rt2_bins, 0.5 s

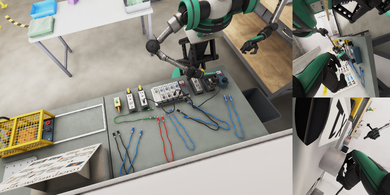R 469 -106 82, 88 36 -31, -40 91 -8, 2, tips 18 34 107, 18 58 108, 6 45 62, -10 43 55, -22 42 50. L 333 171 166, 80 -43 -42, 47 88 0, 12, tips 17 -28 106, 17 -66 108, 6 -44 74, -10 -40 66, -21 -39 59. Base. Camera 876 -654 992, -46 3 -89, 25 96 -9

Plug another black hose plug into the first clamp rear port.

0 121 126 130 128 128 128 255 129 128 129 128 128 128 128 129 128 128 128 128 128 128 128 128 128 128 128 128 128 224 128 128 128 128 128 128 128 128 128 128 128 128 128 128 128 128 128 128
